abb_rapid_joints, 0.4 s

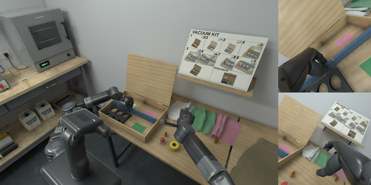R joints 144 56 -124 117 -125 38 -101, 577 -176 239, 42 27 -86, 88 12 47, 79, tips 14 0 124, 24 93 125, 6 93 125, -10 40 66, -21 39 60. L joints 90 49 -74 87 69 -66 31, 636 260 69, -3 -6 -100, -99 13 2, 2, tips 15 -36 124, 21 -54 125, 4 -53 125, -12 -50 121, -26 -48 108. Torso joints 181. Base. Camera -26 -366 903, 63 49 -60, 58 -81 -6
T_ROB_R: MoveAbsJ [143.7,55.7,-123.8,117.0,-125.1,37.6,-101.2], vmax, fine, tool0;
T_ROB_R: g_MoveTo 78.5;
T_ROB_R: Set_thumb [14.5,-0.4,124.4];
T_ROB_R: Set_index [23.7,93.0,125.2];
T_ROB_R: Set_middle [6.4,93.3,125.4];
T_ROB_R: Set_ring [-10.0,40.1,66.1];
T_ROB_R: Set_little [-21.1,39.1,59.7];
T_ROB_L: MoveAbsJ [90.4,49.4,-73.7,86.5,68.7,-65.8,31.4], vmax, fine, tool0;
T_ROB_L: g_MoveTo 2.5;
T_ROB_L: Set_thumb [15.1,-35.7,124.3];
T_ROB_L: Set_index [20.6,-53.9,125.0];
T_ROB_L: Set_middle [4.2,-52.5,125.1];
T_ROB_L: Set_ring [-12.3,-50.4,121.3];
T_ROB_L: Set_little [-26.4,-48.2,108.0];
Set_torso [181.1];
Set_base [0.0,0.0,0.0];

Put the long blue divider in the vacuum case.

T_ROB_R: g_MoveTo 78.6;
T_ROB_R: Set_thumb [14.6,-0.3,124.4];
T_ROB_R: Set_index [23.6,93.7,125.1];
T_ROB_R: Set_middle [6.4,93.4,125.4];
T_ROB_R: Set_ring [-10.1,40.1,66.0];
T_ROB_R: Set_little [-21.6,39.1,59.2];
T_ROB_L: MoveAbsJ [89.3,49.6,-73.8,86.7,68.1,-64.8,31.6], vmax, fine, tool0;
T_ROB_L: g_MoveTo 0.0;
T_ROB_L: Set_thumb [17.6,-75.4,102.5];
T_ROB_L: Set_index [19.4,-28.8,111.1];
T_ROB_L: Set_middle [4.5,-43.6,120.6];
T_ROB_L: Set_ring [-11.4,-46.5,119.4];
T_ROB_L: Set_little [-25.7,-47.2,107.5];
